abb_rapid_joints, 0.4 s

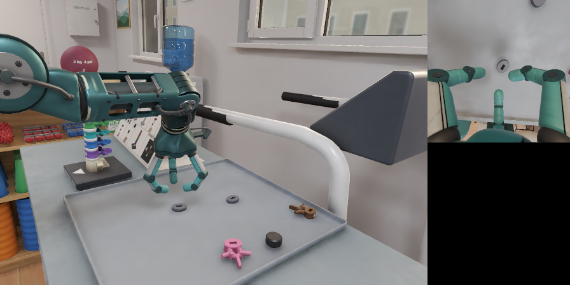R joints -5 28 60 37 -71 110, 557 105 915, 0 0 -100, -37 -93 0, 44, tips 0 -35 141, 24 14 136, -24 14 136. Torso joints 840. Base. Camera 272 -439 1231, 55 77 -31, 82 -57 4
MoveAbsJ [-5.0,28.1,59.9,37.3,-71.3,109.7], vmax, fine, tool0;
g_MoveTo 43.6;
Set_thumb [0.0,-34.9,140.9];
Set_index [24.0,13.9,136.3];
Set_middle [-24.0,13.9,136.3];
Set_torso [839.8];
Set_base [0.0,0.0,0.0];

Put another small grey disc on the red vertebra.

MoveAbsJ [-3.7,29.4,54.3,38.5,-68.8,105.8], vmax, fine, tool0;
g_MoveTo 36.5;
Set_thumb [0.0,-34.1,140.0];
Set_index [21.9,13.2,136.7];
Set_middle [-21.8,13.2,136.7];
